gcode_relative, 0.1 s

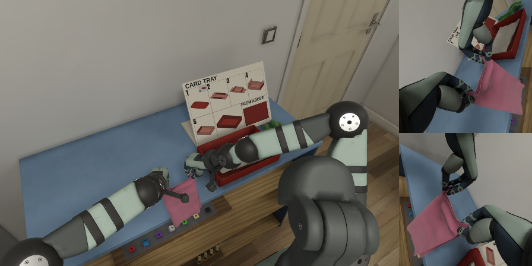R 473 -30 195, 10 6 -99, 86 49 11, 0, tips 14 38 102, 16 49 105, 3 47 105, -11 43 102. L 473 71 200, 10 -5 -99, -89 44 -11, 0, tips 13 -33 103, 20 -44 105, 3 -44 105, -11 -39 102. Base. Camera 8 190 911, 63 -33 -71, -46 -89 0

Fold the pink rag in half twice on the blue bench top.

T1 G91 G1 X7.9 Y-0.2 Z-3.3 A-0.3 B0.3 C0.0 S0.0
T2 G91 G1 X9.3 Y-0.8 Z-3.8 A0.3 B0.6 C0.0 S0.0
